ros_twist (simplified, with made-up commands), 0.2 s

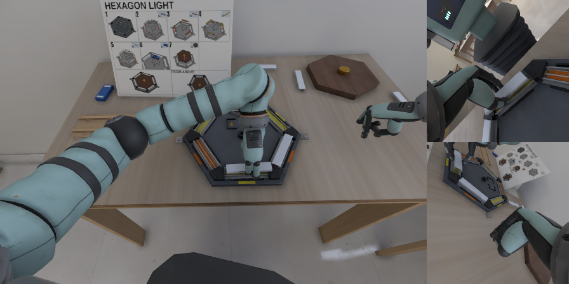R 516 -277 99, 0 -1 -100, 53 85 -1, 0, tips 18 37 67, 15 38 104, 5 37 62. L 400 -10 47, 0 -6 -100, 97 25 -1, 20, tips 13 -22 105, 18 -54 106, 4 -55 105. Base. Head 12 46. Camera 144 15 495, 57 15 -81, 21 -98 -3

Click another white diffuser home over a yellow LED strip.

right_twist: {linear: {x: 0.000, y: 0.000, z: 0.000}, angular: {x: 0.00, y: 0.00, z: 0.00}}
right_gripper: {position: 0.000}
right_thumb: {thumb_x: 0.000, thumb_y: 0.000, thumb_z: 0.000}
right_index: {index_x: 0.000, index_y: 0.000, index_z: 0.000}
right_middle: {middle_x: 0.000, middle_y: 0.000, middle_z: 0.000}
left_twist: {linear: {x: -0.002, y: 0.008, z: -0.003}, angular: {x: 0.00, y: 0.00, z: -0.02}}
left_gripper: {position: 0.005}
left_thumb: {thumb_x: 0.000, thumb_y: 0.000, thumb_z: 0.000}
left_index: {index_x: 0.000, index_y: 0.000, index_z: 0.000}
left_middle: {middle_x: 0.000, middle_y: 0.000, middle_z: 0.000}
cmd_vel: {linear: {x: 0.000, y: 0.000}, angular: {z: 0.00}}
head: {pan: 0.00, tilt: 0.00}
